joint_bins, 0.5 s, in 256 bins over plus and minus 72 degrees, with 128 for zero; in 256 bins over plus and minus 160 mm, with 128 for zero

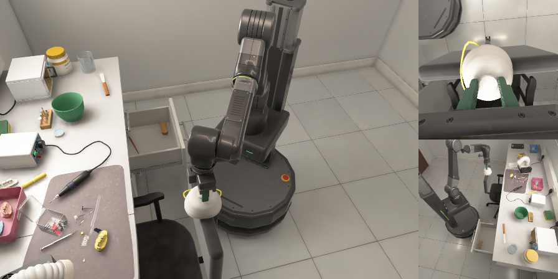R joints -16 34 72 0 73 61, 591 81 870, 0 0 -100, 71 71 0, 34. Torso joints 280. Camera 1064 375 1689, -60 -35 -72, -51 86 1

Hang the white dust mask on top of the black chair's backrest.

128 128 128 128 128 128 74 128
